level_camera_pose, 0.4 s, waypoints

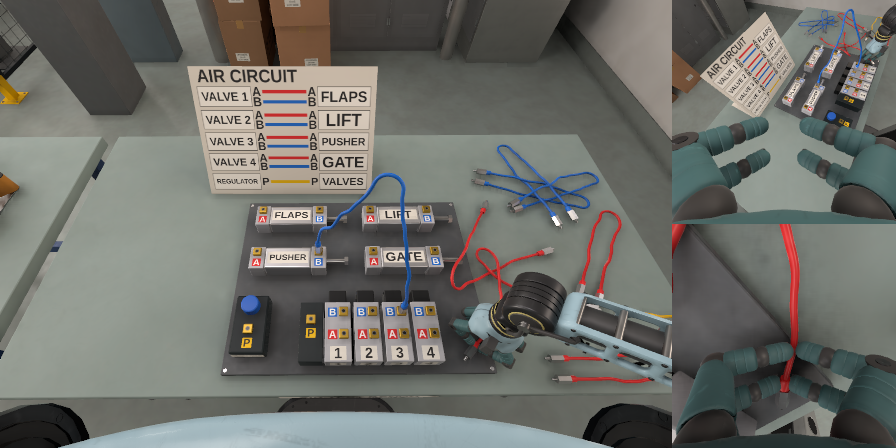R 282 656 149, 1 100 1, 78 0 -63, 1, tips 19 0 107, 19 18 108, -19 11 107, -19 -10 107. L -381 238 261, 60 66 45, 50 13 -86, 26, tips 19 21 109, 19 -21 109, -19 -21 109, -19 21 109. Base. Head 0 57. Camera 1479, 0 84 54, 100 0 0
R570664287501600501578500437001t500500500i500500500m500500500r500500500 L405559315560566545550513414026t500500500i500500500m500500500r500500500 B500500500 E500500

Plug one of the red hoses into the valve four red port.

R571651285494600493543496410000t500505495i500485491m500487492r500512492 L404560315560566545550513414026i500499500 E499500
